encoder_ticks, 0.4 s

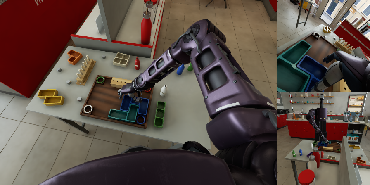R joints 86 14 -147 91 160 8 -58, 436 2 62, -8 0 -100, 45 89 -4, 79, tips 13 -7 104, 20 83 106, 5 86 105, -8 34 56, -18 33 50. Torso joints 846. Base. Camera 117 -11 699, 48 -7 -88, -15 -99 0
3032,2207,376,3079,3864,2137,1383,79,13,-7,104,20,83,106,5,86,105,-8,34,56,-18,33,50,846,0,0,2048

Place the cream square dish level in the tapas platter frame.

3118,2281,368,3165,3843,2114,1393,78,13,-7,105,20,86,105,4,86,106,-8,34,56,-18,33,51,846,0,0,2048
